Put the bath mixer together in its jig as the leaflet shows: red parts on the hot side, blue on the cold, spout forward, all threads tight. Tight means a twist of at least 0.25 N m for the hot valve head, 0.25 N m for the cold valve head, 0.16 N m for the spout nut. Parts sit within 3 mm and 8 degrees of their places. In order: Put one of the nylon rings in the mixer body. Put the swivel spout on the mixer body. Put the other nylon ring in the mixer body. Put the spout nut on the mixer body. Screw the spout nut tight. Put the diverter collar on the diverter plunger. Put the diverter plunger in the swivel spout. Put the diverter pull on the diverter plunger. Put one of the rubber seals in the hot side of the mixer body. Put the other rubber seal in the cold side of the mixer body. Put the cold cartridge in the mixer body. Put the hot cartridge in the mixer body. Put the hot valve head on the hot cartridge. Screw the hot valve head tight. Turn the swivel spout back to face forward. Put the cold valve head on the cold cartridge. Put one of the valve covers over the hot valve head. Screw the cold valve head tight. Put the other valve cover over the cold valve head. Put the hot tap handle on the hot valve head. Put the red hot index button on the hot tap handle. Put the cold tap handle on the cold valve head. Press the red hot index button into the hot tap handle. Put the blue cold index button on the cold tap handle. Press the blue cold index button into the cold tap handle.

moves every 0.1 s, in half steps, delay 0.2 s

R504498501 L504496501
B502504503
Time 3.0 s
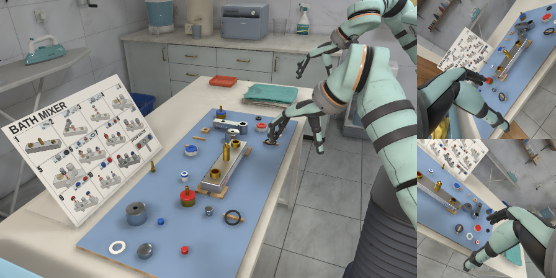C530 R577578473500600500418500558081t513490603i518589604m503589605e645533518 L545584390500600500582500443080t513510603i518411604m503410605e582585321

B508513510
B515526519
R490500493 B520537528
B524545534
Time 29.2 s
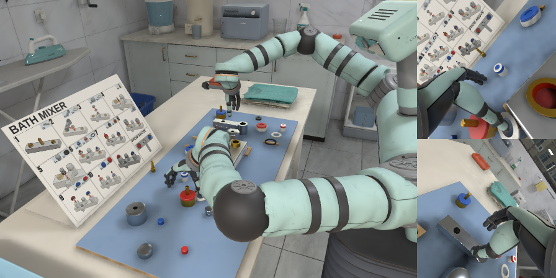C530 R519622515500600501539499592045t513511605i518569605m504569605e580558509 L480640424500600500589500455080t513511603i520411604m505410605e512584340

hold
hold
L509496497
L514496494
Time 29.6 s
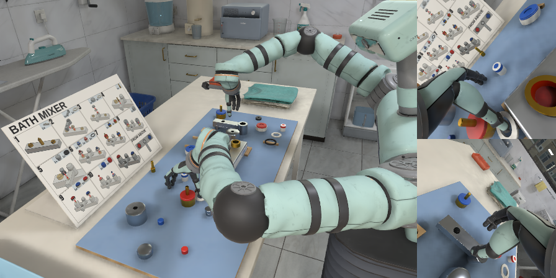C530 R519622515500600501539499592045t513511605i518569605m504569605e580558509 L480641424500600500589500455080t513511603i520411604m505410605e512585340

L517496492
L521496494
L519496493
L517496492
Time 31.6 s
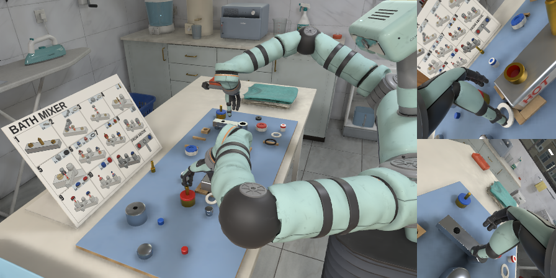C530 R519622515500600501539499592045t513511605i518569605m504569605e580558509 L494636418500600500590500457071t513502605i520420606m505417605e514580333

L527496487498496499500t500494500i500504500
L524496488500496500500t500496500i500504500m500505500e501490496
L514496494t500497500i500504500m500505500
Lt500497500i500504500m500505500
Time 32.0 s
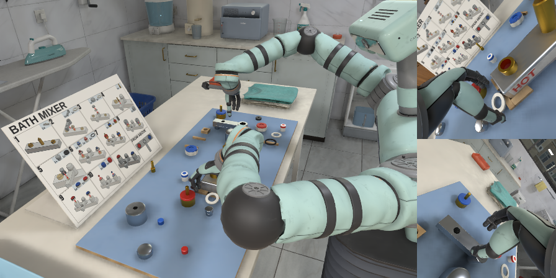C530 R519622515500600501539499592045t513511605i518569605m504569605e580558509 L499636416500600500592500460062t513498605i520424606m505423605e515579332

L502496499t500497500
Lt500499500i500501500
Lt500491500i500504500m500505500
Lt500499500i500501500m500501500
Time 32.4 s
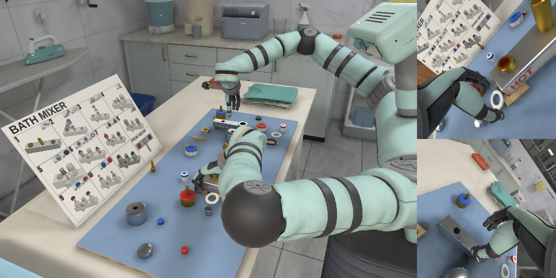C530 R519622515500600501539499592045t513511605i518569605m504569605e580558509 L500636415500600500592500461054t513495605i520428605m505428605e515578331

L502498501t500498500i500501500m500502500
L502502499512500495500t500502500i500499500m501499500
L503506497522500490500t500502500
L502508494526500489500t500501500m500499500
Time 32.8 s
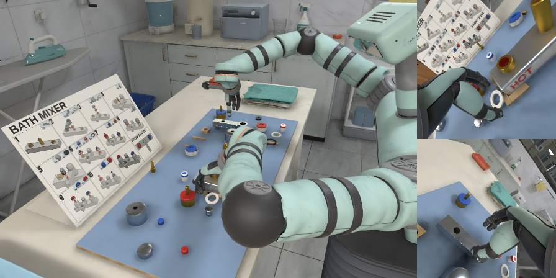C530 R519622515500600500539499592045t513511605i518569605m504569605e580558509 L500636415500600501592500461049t513491605i520430605m505430605e515578332

L502508494526500489500
L503508497517500492500
L502506499
L502506499
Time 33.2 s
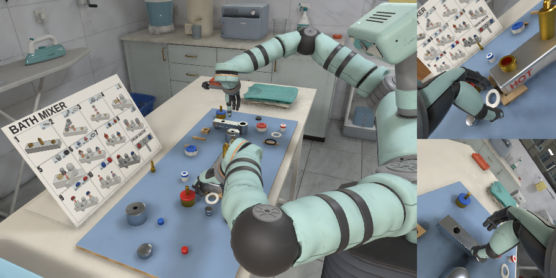C530 R519622515500600501539499592045t513511605i518569605m504569605e580558509 L500638414508598519592500461051t513492605i520429605m505429605e518582323

L504506499
hold
hold
Li501501500
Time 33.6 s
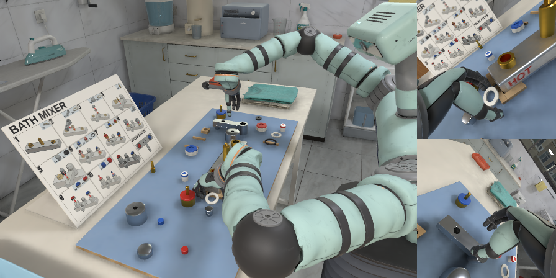C530 R519622515500600501539499592045t513511605i518569605m504569605e580558509 L500640414509598520592500461051t513492605i520429605m505429605e518583322

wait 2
L502498501t500501500i500500499
L499498502t500496500i500502500m500503500
L499500502t501491499i500504500m500505499
L499500502t501486499i500507500m500507499
Lt501487498i500508500m500508499
Lt499503500i500501500m500499501
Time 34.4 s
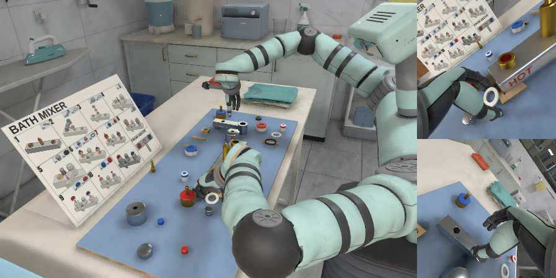C530 R519622515500600501539499592045t513511605i518569605m504569605e580559509 L500640415509598520592500461042t513487605i520431605m505433605e518584322

Lt499504500i500502500m500499501
Lt500497500m500501500
Lt500490499i500505500m500504500
Lt501486498i500506499m500506499
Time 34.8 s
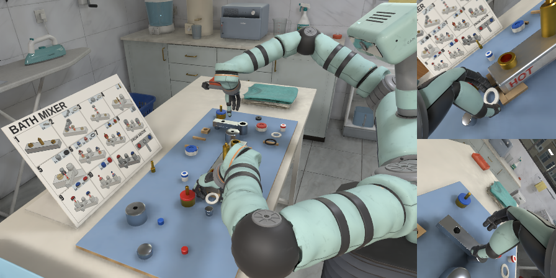C530 R519622515500600501539499592045t513511605i518569605m504569605e580558509 L500640415509598520592500461037t513484604i520435605m505435605e518584322

Li500506499m500507499
Lt501489498i500508499m500508499
Lt500489497
Lt500488497
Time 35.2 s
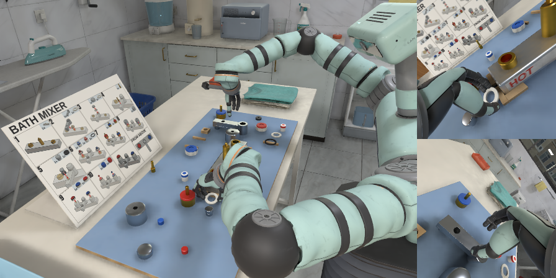C530 R519622515500600501539499592045t513511605i518569605m504569605e580559509 L500640415509598520592500461031t513480604i520437605m506435605e518584322

Lm499508498
L504498501
L504492501
L504486501
L504484501
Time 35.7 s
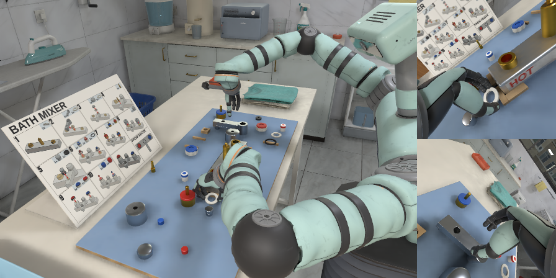C530 R518622515500600501539499592045t513511605i518569605m504569605e580559509 L499640415509598520592500461030t513480604i520437605m505436605e518583322

L502484501t501489497i499506499m500506499
Lt501488497m500506499
hold
Lt501490498i499504499m500505499
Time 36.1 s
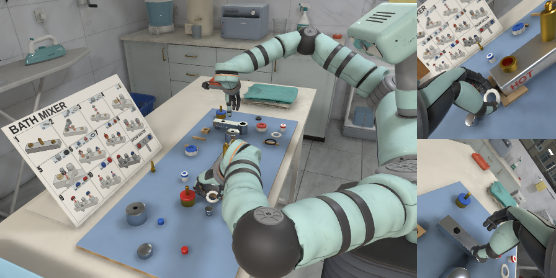C530 R519622515500600501539499592045t513511605i518569605m504569605e580558509 L500638415509598520592500461025t513477604i520440605m505438605e518582322

Lt501492498i499503499m500504499
hold
Lt501491498
Lt501493499i500502500m500503500
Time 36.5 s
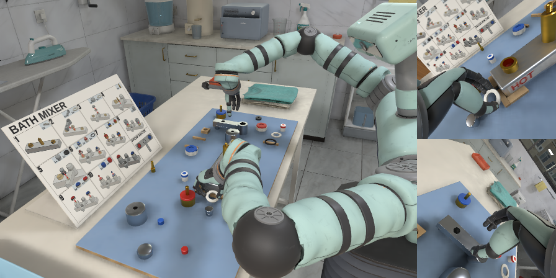C530 R519622515500600501539499592045t513511605i518569605m504569605e580558509 L500637415509598520592500461025t512478604i520441605m505439605e518582322

L502504501t501495499m500502500
L502510501t501496499i500501500
Lt500497499i500501500m500502500
L502500499t500498500m500501500
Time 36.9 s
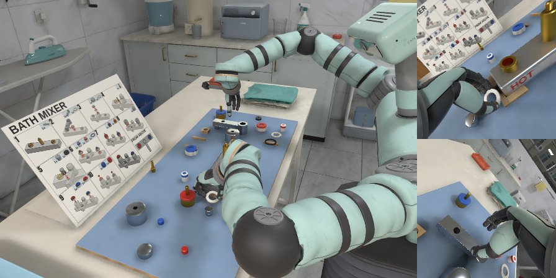C530 R519622515500600501539499592045t513511605i518569605m504569605e580558509 L500638415509598520592500461026t513478604i520440605m505439605e518582322

Lt500499500i500501500
Lt500501500i500499500m500499500
hold
Lt500502500i500498500m500498500
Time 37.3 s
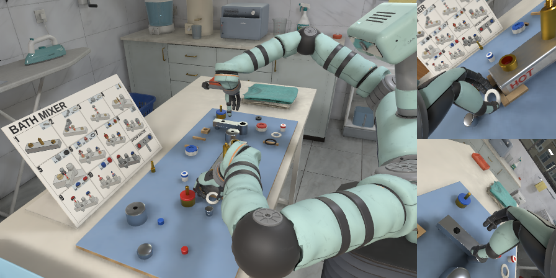C530 R519622515500600501539499592045t513511605i518569605m504569605e580558509 L500639415509598520592500461027t513478604i520440605m505438605e518583322

Lt500503500i500497500m500497500
Lt500508500i500494500m500494500
Lt500512500i500491500m500491500
Li500494500m500494500
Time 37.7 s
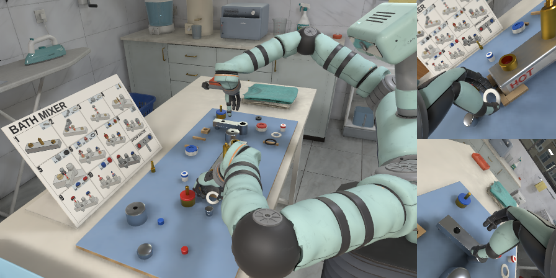C530 R519622515500600501539499592045t513511605i518569605m504569605e580558509 L500639415509598520592500461034t513482604i520436605m505434606e518583322

Lm500498500
Li500499500
hold
Lt500501500
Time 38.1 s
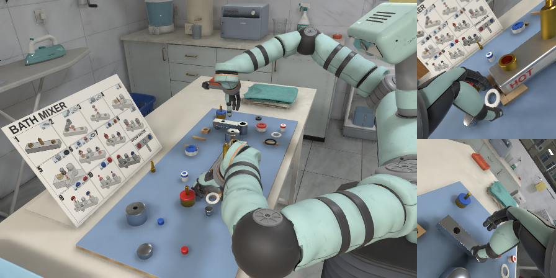C530 R519622515500600501539499592045t513511605i518569605m504569605e580558509 L500639415509598520592500461050t513492604i520430605m506429606e518583322

Lm501500500
L502498501
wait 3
L502500499501500504500t500497500i500501500m499502500
L504502499502500507500t500496500
L504502499502500507500
L504502501503500505500t500497500i500502500
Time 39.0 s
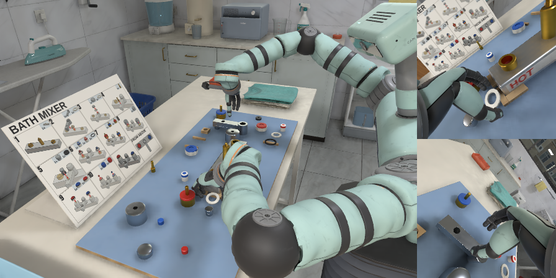C530 R519622515500600501539499592045t513511605i518569605m504569605e580558509 L499639415508598521592501461049t513491604i520430605m506430606e518583322

Li500503500m500501500
Lt500501500
L504500501500500500500i500503500
Lt500496500i500505500m500505500
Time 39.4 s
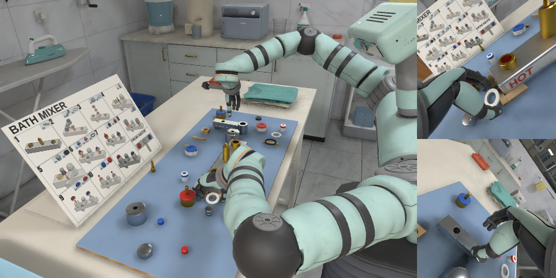C530 R519622515500600501539499592045t513511605i518569605m504569605e580559509 L500640415504597523592505461044t513487604i520430605m505432606e518584322

hold
Lm500505500
Lt500496500m500506500
Li500505500m500506500
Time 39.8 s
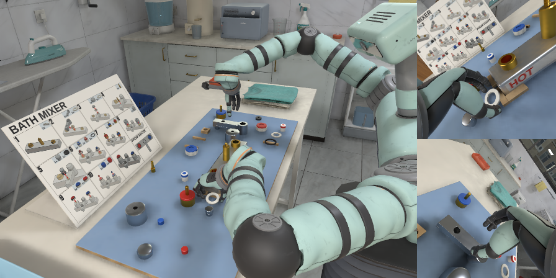C530 R518622515500600501539499592045t513511605i518569605m504569605e580559509 L499640415503597523592506462038t513485604i520430605m505437606e518585322

Lt500501500m500500499
hold
Li500505500
hold
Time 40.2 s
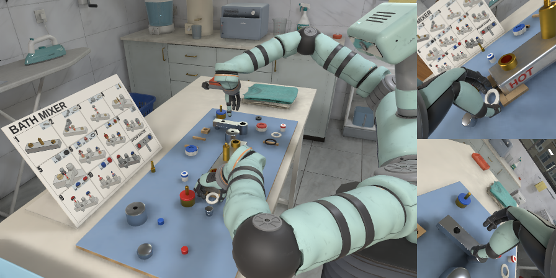C530 R519622515500600501539499592045t513511605i518569605m504569605e580558509 L499640415503597523592506462037t513485605i520431605m505438605e518585322

hold
L504498499
L504494499
L502490501i499506500
L502488501i499506500
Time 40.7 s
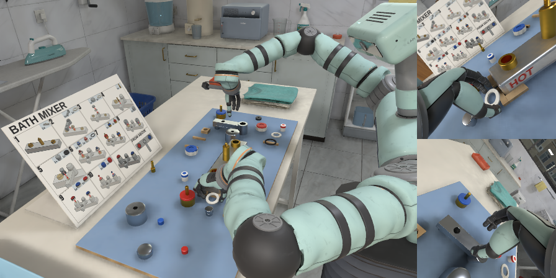C530 R519622515500600501539499592045t513511605i518569605m504569605e580559509 L500640415504597523592506462037t513485604i521434606m505438605e518585321

Li500506500
Li500506500
Li500506500
Li500506500
